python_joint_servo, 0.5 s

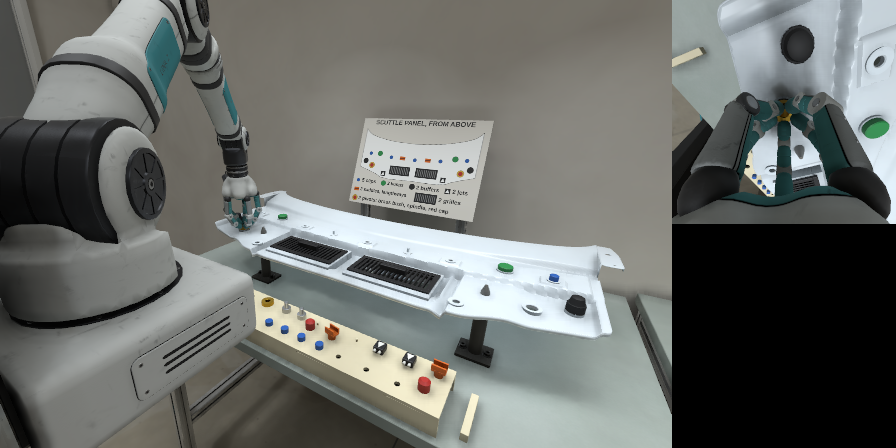R joints -36 46 83 -1 46 110, 576 374 163, 7 4 -100, 30 -96 -1, 15, tips 0 -14 144, 15 -5 145, 10 13 145, -9 13 144, -16 -5 144. Torso joints 752. Base. Camera -65 -357 485, 80 50 -33, 53 -85 1
arm.servo_j([-0.631, 0.798, 1.454, -0.017, 0.811, 1.914])
arm.gripper.move(0.015)
arm.move_thumb(0.000, -0.014, 0.144)
arm.move_index(0.015, -0.005, 0.145)
arm.move_middle(0.010, 0.013, 0.145)
arm.move_ring(-0.009, 0.013, 0.144)
arm.move_little(-0.016, -0.005, 0.144)
torso.move(0.752)
base.move(0.000, 0.000, 0.000)

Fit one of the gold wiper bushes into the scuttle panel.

arm.servo_j([-0.629, 0.787, 1.460, -0.006, 0.820, 1.904])
arm.gripper.move(0.000)
arm.move_thumb(0.000, 0.007, 0.129)
arm.move_index(-0.014, 0.004, 0.122)
arm.move_middle(-0.009, -0.013, 0.120)
arm.move_ring(0.009, -0.012, 0.121)
arm.move_little(0.014, 0.004, 0.121)
torso.move(0.751)
